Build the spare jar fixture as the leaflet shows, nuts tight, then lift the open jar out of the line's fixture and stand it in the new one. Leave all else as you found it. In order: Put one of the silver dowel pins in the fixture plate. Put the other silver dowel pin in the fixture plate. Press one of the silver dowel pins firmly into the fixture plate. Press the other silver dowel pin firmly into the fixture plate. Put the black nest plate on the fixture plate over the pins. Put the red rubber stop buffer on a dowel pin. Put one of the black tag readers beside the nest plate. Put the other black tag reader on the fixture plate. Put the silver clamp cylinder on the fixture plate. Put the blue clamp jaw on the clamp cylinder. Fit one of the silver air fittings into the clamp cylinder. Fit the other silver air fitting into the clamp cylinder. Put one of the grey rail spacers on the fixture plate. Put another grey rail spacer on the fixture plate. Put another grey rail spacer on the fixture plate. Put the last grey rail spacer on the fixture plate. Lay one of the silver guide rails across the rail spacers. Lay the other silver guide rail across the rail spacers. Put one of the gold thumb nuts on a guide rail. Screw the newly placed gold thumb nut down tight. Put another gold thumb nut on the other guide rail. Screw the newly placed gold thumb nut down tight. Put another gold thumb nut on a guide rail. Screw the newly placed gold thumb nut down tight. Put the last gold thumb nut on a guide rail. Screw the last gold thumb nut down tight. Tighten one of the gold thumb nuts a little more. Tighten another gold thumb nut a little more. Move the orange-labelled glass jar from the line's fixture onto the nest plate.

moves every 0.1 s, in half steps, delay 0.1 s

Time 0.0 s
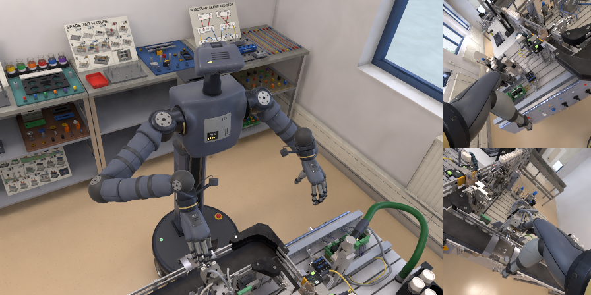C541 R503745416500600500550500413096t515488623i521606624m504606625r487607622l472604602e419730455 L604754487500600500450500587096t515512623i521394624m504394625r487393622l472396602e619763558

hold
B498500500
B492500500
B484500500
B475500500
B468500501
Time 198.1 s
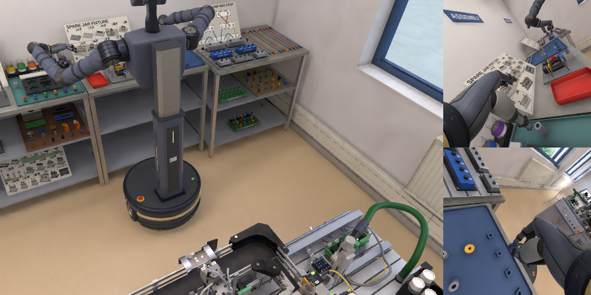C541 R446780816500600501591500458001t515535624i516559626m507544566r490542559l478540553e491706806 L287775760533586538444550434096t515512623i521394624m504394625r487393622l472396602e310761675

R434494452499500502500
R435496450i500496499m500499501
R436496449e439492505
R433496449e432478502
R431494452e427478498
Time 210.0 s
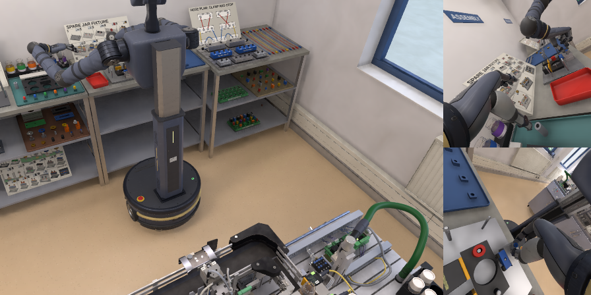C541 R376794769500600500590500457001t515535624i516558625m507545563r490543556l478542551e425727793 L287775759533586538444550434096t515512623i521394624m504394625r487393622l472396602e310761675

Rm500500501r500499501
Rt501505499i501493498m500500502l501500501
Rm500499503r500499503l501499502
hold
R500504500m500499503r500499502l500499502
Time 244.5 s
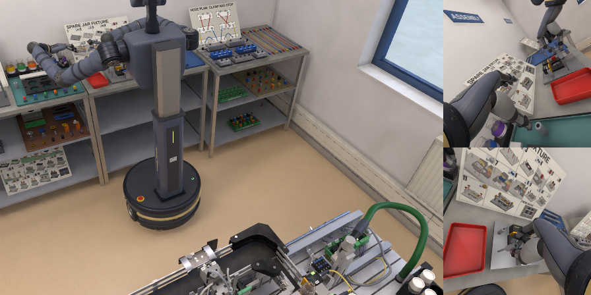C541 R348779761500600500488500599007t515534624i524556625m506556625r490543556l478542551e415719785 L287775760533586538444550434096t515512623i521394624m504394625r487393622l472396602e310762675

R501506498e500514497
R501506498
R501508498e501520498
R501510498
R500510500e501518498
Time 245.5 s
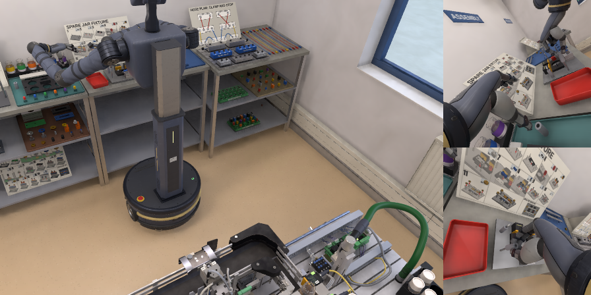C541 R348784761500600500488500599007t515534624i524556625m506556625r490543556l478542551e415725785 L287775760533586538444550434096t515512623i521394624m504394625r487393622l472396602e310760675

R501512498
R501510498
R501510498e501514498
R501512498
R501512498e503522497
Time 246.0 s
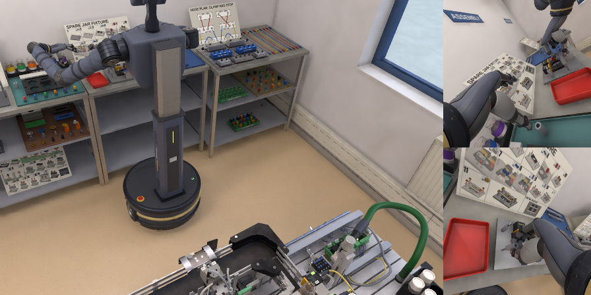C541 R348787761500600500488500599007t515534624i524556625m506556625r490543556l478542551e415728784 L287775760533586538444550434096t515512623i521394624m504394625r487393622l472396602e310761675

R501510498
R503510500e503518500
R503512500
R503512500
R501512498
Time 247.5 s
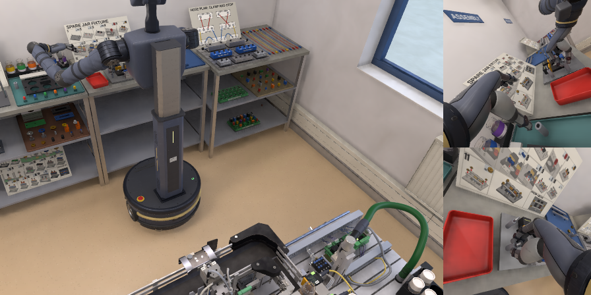C541 R348796761500600500488500599007t515534624i524556625m506556625r490543556l478542551e417737783 L287775760533586538444550434096t515512623i521394624m504394625r487393622l472396602e310761675

Re501512496
R500500500 L500500500
hold
hold
hold
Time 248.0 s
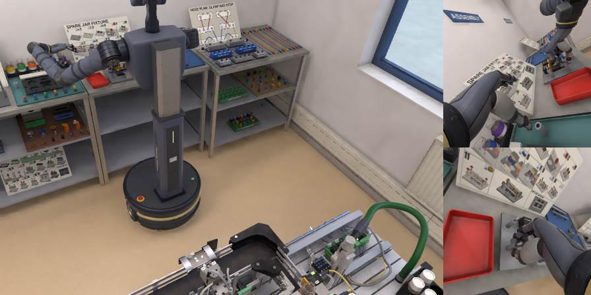C541 R348796761500600500488500599008t515534624i524557626m506557625r490543556l478542551e417738782 L287775760533586538444550434096t515512623i521394624m504394625r487393622l472396602e310761675

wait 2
Rt501506499i499495499m500497499
R501500498t500502500i500498500m500499500
Rt500499500i500501500m500501500
Rt500498500i500502500m500502500
Rt500497499i500503499m500503499
Rt500496500i500504500m500504500
Rt500493500i500511499m500511500r500498504l500500503
Rt500495501l500499503
Rt500496501i499507500m500506501r500498507l501498506
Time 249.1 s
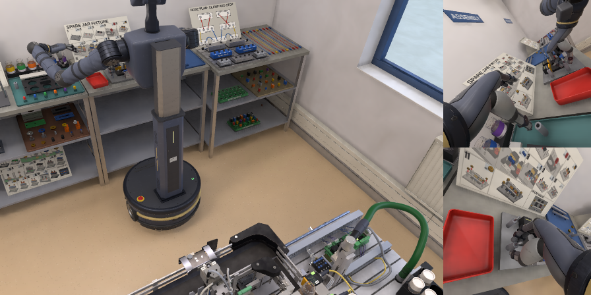C541 R348796761500600500488500599021t515528624i524565625m506565625r490542557l478541552e417739782 L287775760533586538444550434096t515512623i521394624m504394625r487393622l472396602e310761675

Ri500502500r500500504l500499504
Rr500500503l500500503
Ri500499500r500500502l500500502
Rr500500502
Rr500500502
Rr500500502l500500501
R500498500
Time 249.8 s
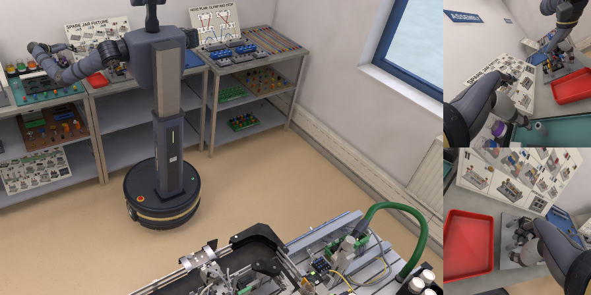C541 R348796761500600500488500599028t515525625i524568625m506568626r490541565l478540558e417738782 L287775760533586538444550434096t515512623i521394624m504394625r487393622l472396602e310761675

R502482501r500499501
R502464501l501499501
R503444503
R506430505
R518440519501502498500
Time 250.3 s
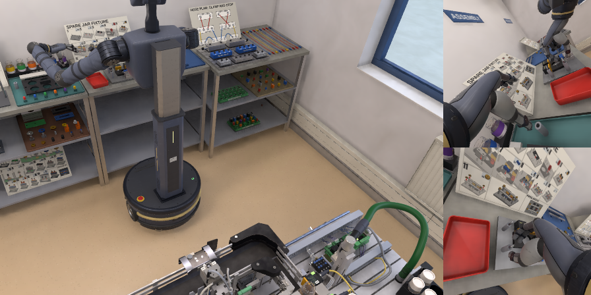C541 R349784762499600500488500599028t515525625i524568625m506568626r490540566l479539560e417732785 L287775760533586538444550434096t515512623i521394624m504394625r487393622l472396602e310761675

R534460535501504498500e526462534
R548480549500506500500e540446545
R559492558500508500500e551432549
R562496560498508499500e556440545
R562496560498508499500
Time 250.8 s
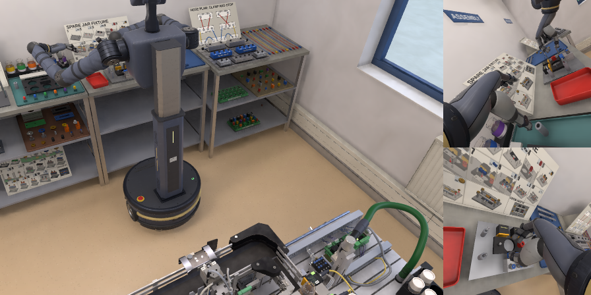C541 R362779775499600500494500600028t515525625i524568625m506568626r490540566l479539560e429718796 L287775760533586538444550434096t515512623i521394624m504394625r487393622l472396602e310761675

R560500559498508499500
R559502558500506500500e563478533
R562504557500506500500e563466527 Le499500502
R562500557501508498500
R559500558501508498500
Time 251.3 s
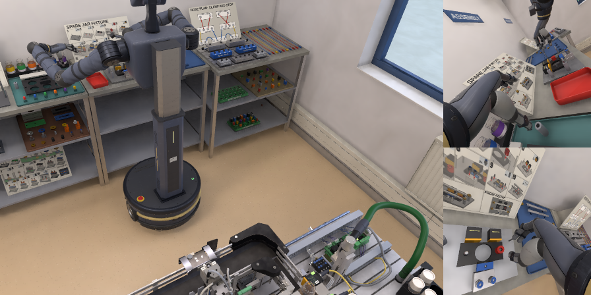C541 R379779791500600500501500600028t515525625i524568625m506568626r490540566l479539560e447712805 L287775760533586538444550434096t515512623i521394624m504394625r487393622l472396602e310761675

R558502559500508500500
R559504561500508500500
R561504562500508500500
R563500559500508500500
R562496557500508500500
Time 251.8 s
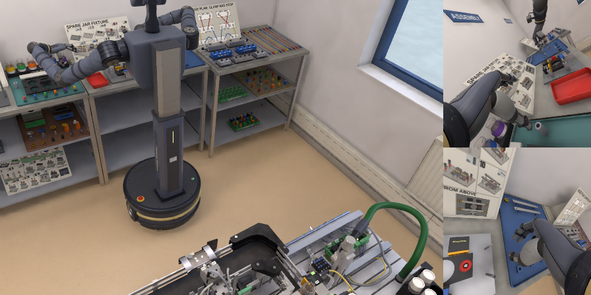C541 R396780808499600500508500600028t515525625i524568625m506568626r490540566l479539560e468711809 L287775760533586538444550434096t515512623i521394624m504394625r487393622l472396602e310761675

R562494557501508498500
R562494557501508498500
R560498559500508500500
R559500558500506500500
R559502558500506500500
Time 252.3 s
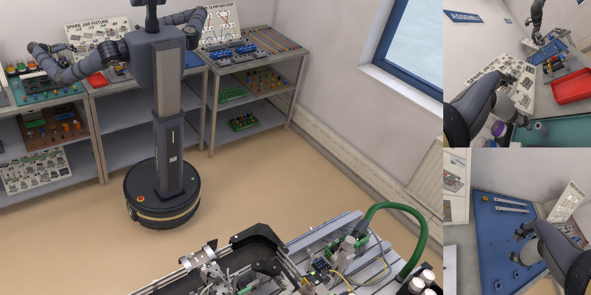C541 R413779824500600500515500599028t515525625i524568625m506568626r490540566l479539560e487710807 L287775760533586538444550434096t515512623i521394624m504394625r487393622l472396602e310761675

R559502561500508500500
R558500562500508500500
R555502562500508500500
R548522552
R541542538501504498500
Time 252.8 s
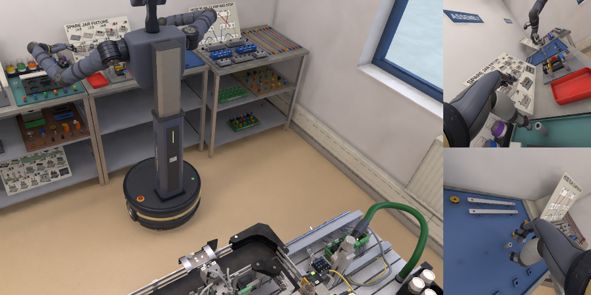C541 R428781840500600499522501598028t515525625i524568625m506568626r490540566l479539560e500711804 L287775760533586538444550434096t515512623i521394624m504394625r487393622l472396602e310761675

R527550524
R513550513
R503544505
R500532500
R498516499
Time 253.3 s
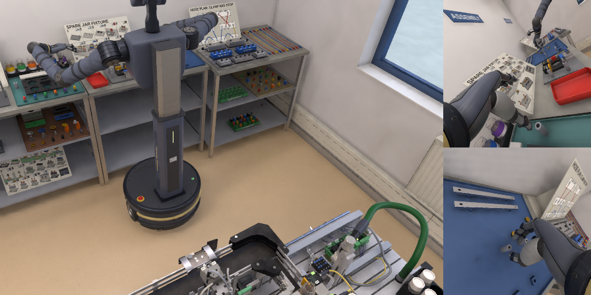C541 R432793844500600500523500597028t515525625i524568625m506568626r490540566l479539560e500716804 L287775760533586538444550434096t515512623i521394624m504394625r487393622l472396602e310761675

hold
hold
R498502499
R497504497
R497506497500500503500
R497508497
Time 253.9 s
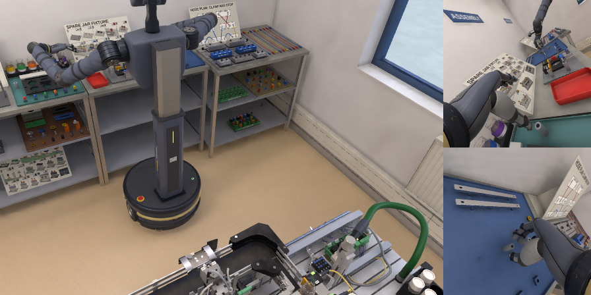C541 R431795844500600500523500597028t515525625i524568625m506568626r490540566l479539560e500717804 L287775760533586538444550434096t515512623i521394624m504394625r487393622l472396602e310761675

R498512499
R500512497
R500512497
R500510500
R502506501
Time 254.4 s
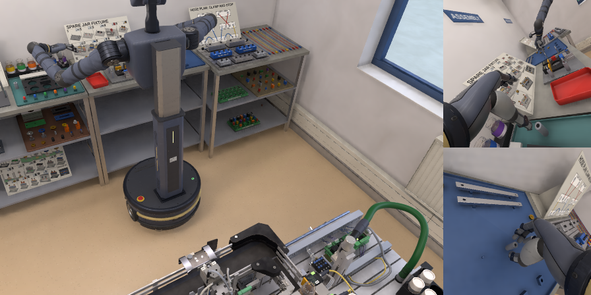C541 R431798843499600500523500597028t515525625i524568625m506568626r490540566l479539560e499718804 L287775760533586538444550434096t515512623i521394624m504394625r487393622l472396602e310761675

R502504501
hold
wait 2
Rt500506500i500496501m500494500
hold
Rt500506500i500495500m500494500
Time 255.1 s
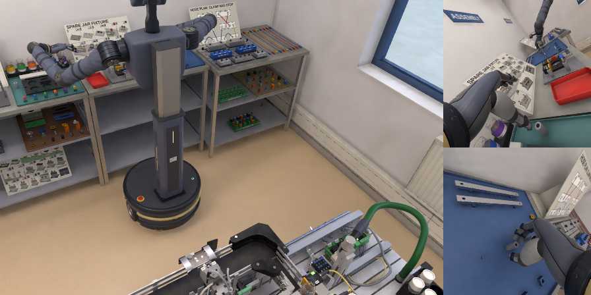C541 R431799844499600500523500597023t515528625i524567626m506565626r490540566l479539560e499719804 L287775760533586538444550434096t515512623i521394624m504394625r487393622l472396602e310761675

Rt500506499i500493499m500494499
Rt500505500i500493500m500494500
Rt500505500i500494500m500494500
Rt500499500i500495500m500499500
Rt500503499i499498499m500498499
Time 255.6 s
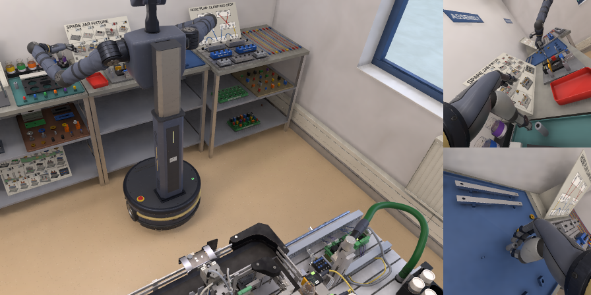C541 R431798844499600500523500597010t515534625i524559626m506558626r490540566l479539560e499719804 L287775760533586538444550434096t515512623i521394624m504394625r487393622l472396602e310761675

Rt501508497i499497498m500497497r500500498l500500498
Rt501511497m500496498r500500497l500500497
Rt501508498m500497499
Ri499496499r500500497l501500497
Rt500506498r500500497
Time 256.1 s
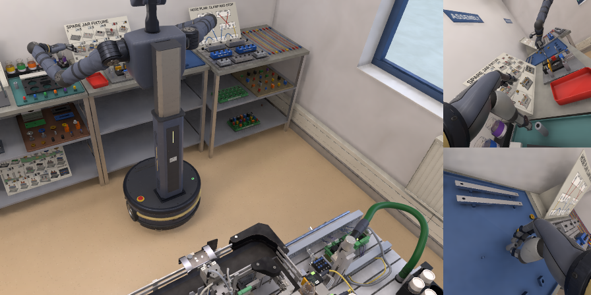C541 R431799844499600500523500597008t516535624i524559625m506558625r490540563l479539557e499719804 L287775760533586538444550434096t515512623i521394624m504394625r487393622l472396602e310761675

Rm500496498l500501498
Rr500500497l500501498
hold
hold
R500482500i500497499r500501499l500501499
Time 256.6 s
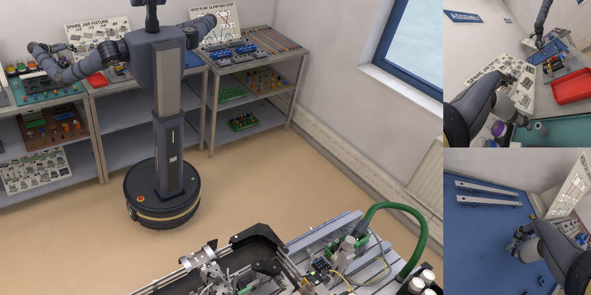C541 R431799844499600500523500597008t516534624i524558625m506557625r490540559l479540554e499719804 L287775760533586538444550434096t515512623i521394624m504394625r487393622l472396602e310761675

R498462499
R497440495
R493426489t499507498r499501499
R483424483
R472430475t499508498i499496499r500501499l500501499
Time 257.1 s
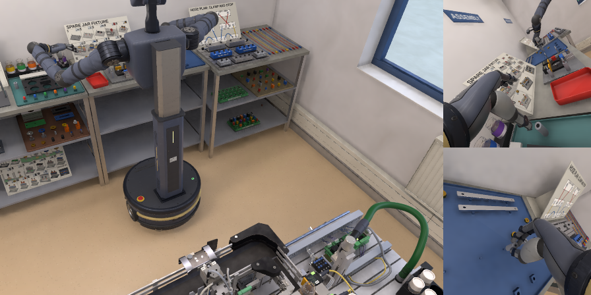C541 R430784842499600501523500597008t515535624i524558625m506557625r490541558l479541553e501713804 L287775760533586538444550434096t515512623i521394624m504394625r487393622l472396602e310761675

R458440466498496499500t500509498r500501498
R449454459498492499500t500510497m499495498l500501499
R444474452500486500500i499495498l500500499
R441488449500480500500r500501499e458488510
R436498449500476500500m500495498
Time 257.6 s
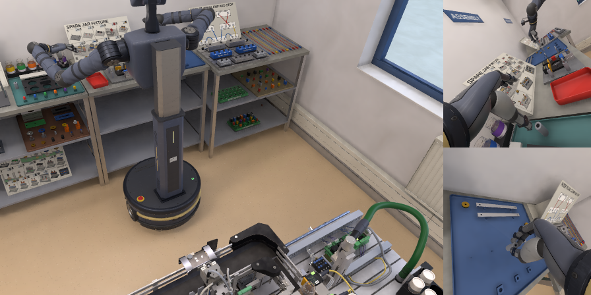C541 R417772831499600500515500599007t515536624i524558625m506557625r490542556l478542551e492708806 L287775760533586538444550434096t515512623i521394624m504394625r487393622l472396602e310761675

R433502449500474500500
R435504450497474500500
R438502450497474500500
R439498448500474500500
R437496447500476500500
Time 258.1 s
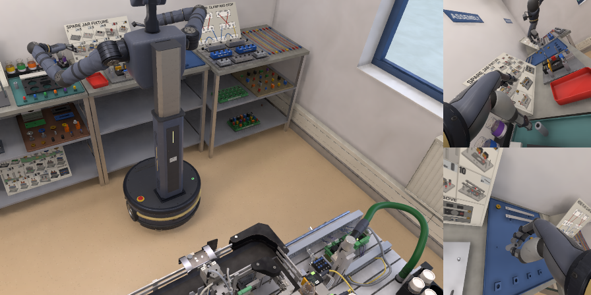C541 R399772817500600499490501600007t515536624i524557625m506557625r490543556l478542551e478708808 L287775760533586538444550434096t515512623i521394624m504394625r487393622l472396602e310761675

R436498446500476500500
R438502450500476500500
R449514461499484502500
R463526473499492502500
R477528481
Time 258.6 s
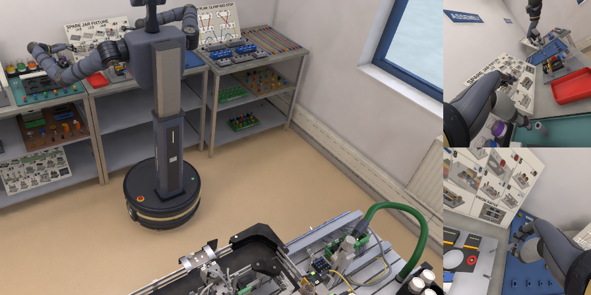C541 R383774804500600499471501596007t515536624i524557625m506557625r490543556l478542551e464710808 L287775760533586538444550434096t515512623i521394624m504394625r487393622l472396602e310761675

R486520489
R494510495
hold
hold
hold
hold
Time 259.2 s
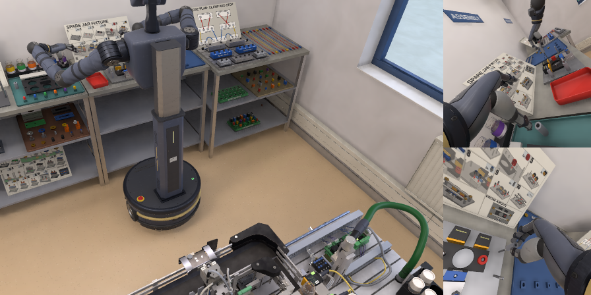C541 R380778802500600499471501596007t515536624i524557625m506557625r490543556l478542551e461711808 L287775760533586538444550434096t515512623i521394624m504394625r487393622l472396602e310761675

hold
R503500500
R506502499500500503500e503494500
hold
R503500500499500502500
R501502498
R501502498
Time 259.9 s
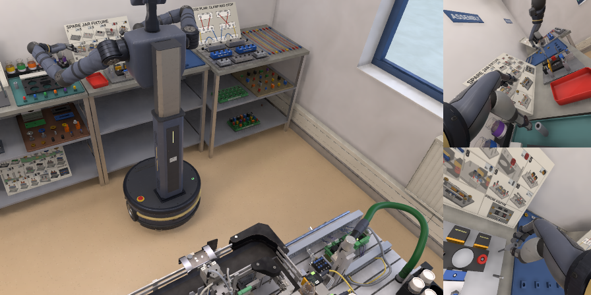C541 R381778802498600499471501596007t515536624i524557625m506557625r490543556l478542551e462711808 L287775760533586538444550434096t515512623i521394624m504394625r487393622l472396602e310760675

R501504498
R500504500
R500504500
R501506498
R501508498
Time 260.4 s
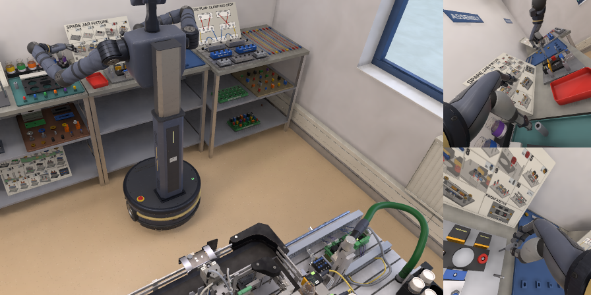C541 R381779802498600499471501596007t515536624i524557625m506557625r490543556l478542551e462711808 L287775760533586538444550434096t515512623i521394624m504394625r487393622l472396602e310760675

R500508500
R502510501
R503512500
R502512501
R502512501t499507498i499496499m500496498
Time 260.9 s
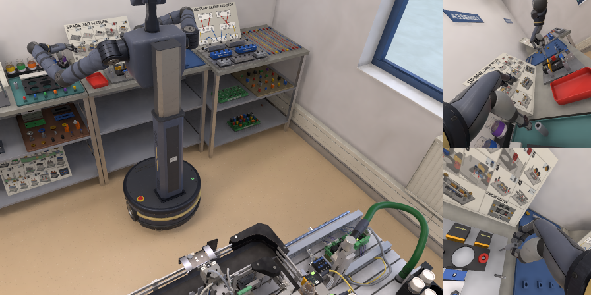C541 R381782802498600499471501596007t515536624i524557625m506557625r490543556l478542551e462713808 L287775760533586538444550434096t515512623i521394624m504394625r487393622l472396602e310760675

R500512500t499505498i499497499
R501510498r500500501
R501510498t499506498l500500501
R501512498m500497499
R501512498t499507498
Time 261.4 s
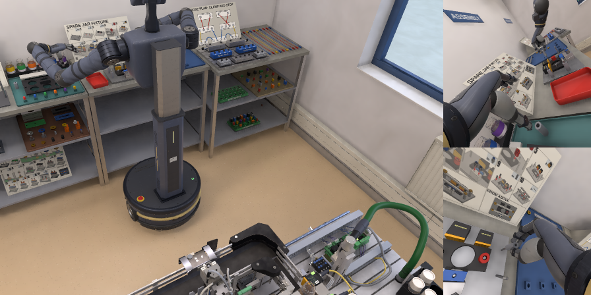C541 R381785802498600499471501596007t515535624i524558625m506557625r490543557l478542552e462715808 L287775760533586538444550434096t515512623i521394624m504394625r487393622l472396602e310760675

R503512500t499508498i499496499m500496499l501500500
R503512500t500509498i499495499m500495498r500500499l501500499
R503510500
R503510500l500500499
R502510501i498494498
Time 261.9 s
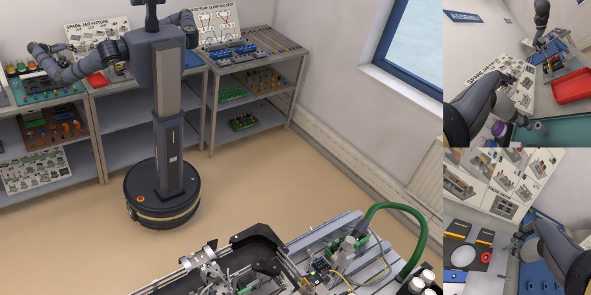C541 R381788802498600499471501596007t515536624i524558626m506558626r490543556l479542551e461716808 L287775760533586538444550434096t515512623i521394624m504394625r487393622l472396602e310760675

R502510501
R502510501
R502512501
R503512503
R503510503
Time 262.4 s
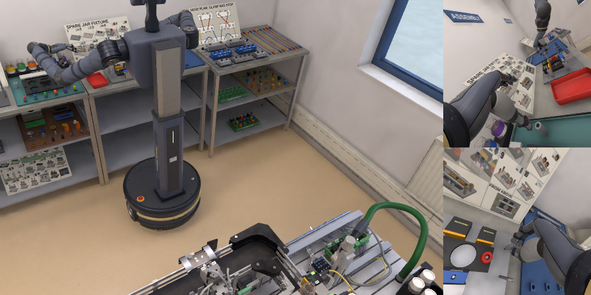C541 R381791802498600498471501596007t515536624i524558626m506558625r490543556l478542551e461718808 L287775760533586538444550434096t515512623i521394624m504394625r487393622l472396602e310760675

R503510503
R500512503
R500512503
R502512501
R502512501
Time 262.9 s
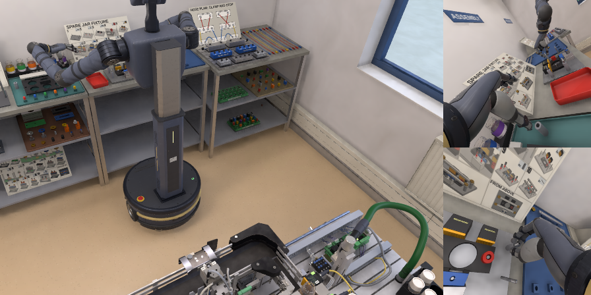C541 R381794802498600498471501596007t515536624i523558626m506557625r490543556l478542551e460720808 L287775760533586538444550434096t515512623i521394624m504394625r487393622l472396602e310760675

R502512501
R502512501t498509497i499495498
hold
R502500501
hold
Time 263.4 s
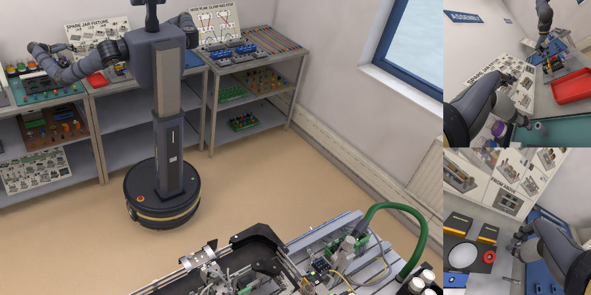C541 R381796802498600499471501596007t515536624i524558625m506557625r490543556l478542551e460721808 L287775759533586538444550434096t515512623i521394624m504394625r487393622l472396602e310760675

hold
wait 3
Rt499507498i500496499m500497499
Rt500502500i500499500m500499500
Rt500499500i500501500m500501500
Rt500498500i499502500m500502500
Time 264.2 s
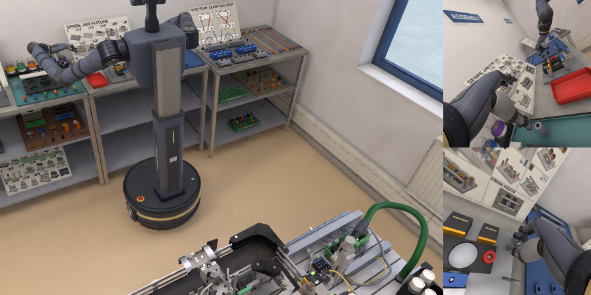C541 R381796802498600499471501596008t515535625i524558626m506557625r490543556l478542551e460721808 L287775760533586538444550434096t515512623i521394624m504394625r487393622l472396602e310760675

Rt500497500i499504500m500504500
Rt500496500i500505500m500505500
Rt500492500i500510500m500509500r500499502l500498504
Ri500507500r500498506l500499503
Ri500504500r500499505l501498506
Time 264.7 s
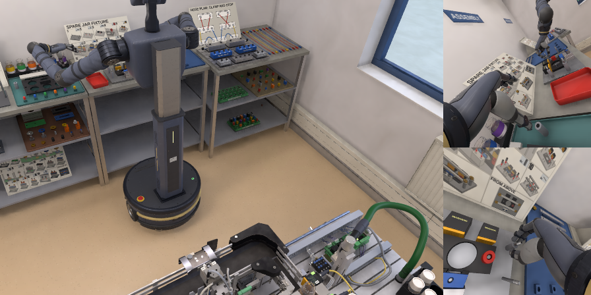C541 R381796802498600499471501596022t515528625i524566626m506565625r490542557l478541553e460721808 L287775760533586538444550434096t515512623i521394624m504394625r487393622l472396602e310760675

Rm500502500r500499503
Rr500500502l500500503
Rr500500502l500500502
Rr500500502l500500502
Rr500500502
Rr500500502
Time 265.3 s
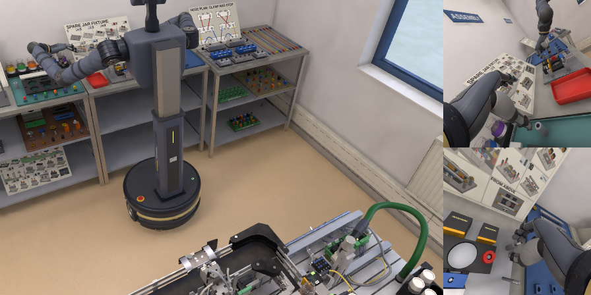C541 R381796802498600499471501596028t515525625i524568626m506568625r490541565l479539559e460721808 L287775760533586538444550434096t515512623i521394624m504394625r487393622l472396602e310760675

hold
Rr500500502
R500496500r500499501
R500484500
R500468500
R503448500l500500501
R507434501500502500500
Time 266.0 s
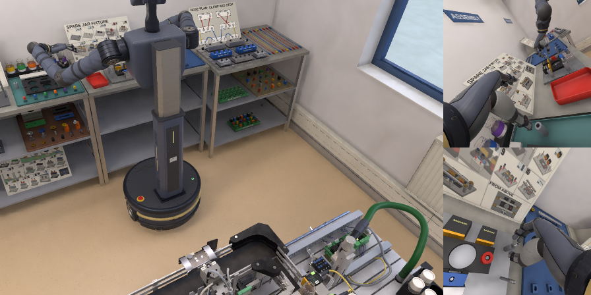C541 R381789802498600499471501596028t515525625i524568626m506568625r490540566l479539559e461717808 L287775760533586538444550434096t515512623i521394624m504394625r487393622l472396602e310760675

R518440509500504500500
R531454519500508500500
R548474536500512500500
R562488547500514500500
R567496551500514500500
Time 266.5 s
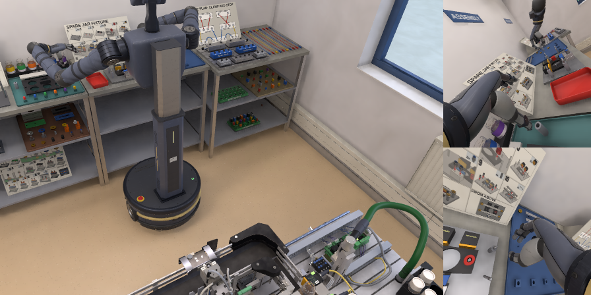C541 R391778810498600499479500598028t515525625i524568626m506568625r490540566l478539560e473711809 L287775760533586538444550434096t515512623i521394624m504394625r487393622l472396602e310760675

R565500550498514499500
R562502550500516497500
R561502552501516498500
R561502552501516498500
R564502549501516498500
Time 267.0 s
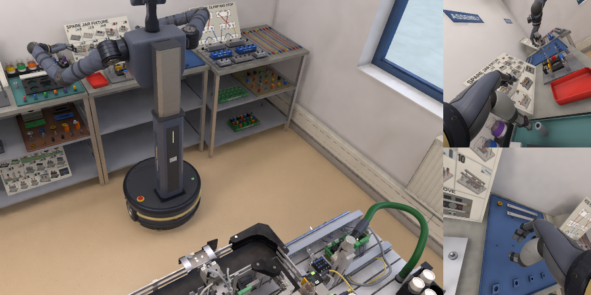C541 R409779824499600499494501600028t515525625i524568626m506568625r490540566l478539560e490711807 L287775760533586538444550434096t515512623i521394624m504394625r487393622l472396602e310760675

R565502547500516500500
R564502549500516500500
R562502550500514500500e543498485
R562504550501514498500 Le500500500
R562502550501516498500e538498485
